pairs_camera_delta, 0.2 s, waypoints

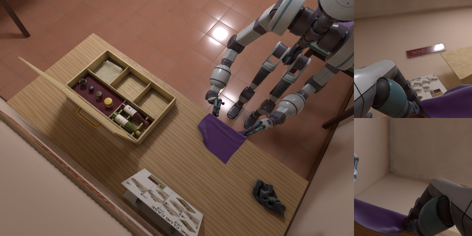R 264 -27 1582, -19 85 -49, 14 -47 -87, 0, tips 21 48 155, 30 62 155, 5 62 155. L 464 89 1500, -85 50 17, 21 1 98, 0, tips 21 -49 154, 30 -63 155, 6 -62 155. Base. Camera 2197, 8 -40 -91

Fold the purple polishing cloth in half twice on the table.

R: position x=+4 y=-17 z=-13 rotation rx=+6.1 ry=+4.5 rz=-1.4 grip=+1 thumb thumb_x=+2 thumb_y=+18 thumb_z=-6 index index_x=-1 index_y=-10 index_z=-3 middle middle_x=+1 middle_y=-5 middle_z=-2 | L: position x=+0 y=-1 z=-2 rotation rx=-0.3 ry=+0.4 rz=-0.2 thumb thumb_x=+2 thumb_y=-17 thumb_z=-6 index index_x=-2 index_y=+11 index_z=-5 middle middle_x=+0 middle_y=+4 middle_z=-2 | base forward=+0 left=-1 turn_left=+0.0
